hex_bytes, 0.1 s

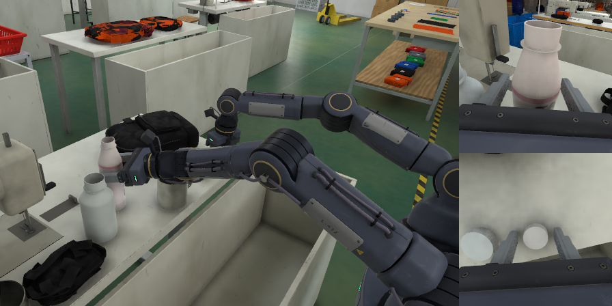R 20 632 981, -8 100 4, 70 3 72, 56. L -279 525 748, -97 21 11, 11 0 99, 80. Camera 647, 4 52 85, 100 -9 0

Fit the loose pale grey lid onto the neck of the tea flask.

7FD7F97BF8008008007CE80E7F87CD80080080044C
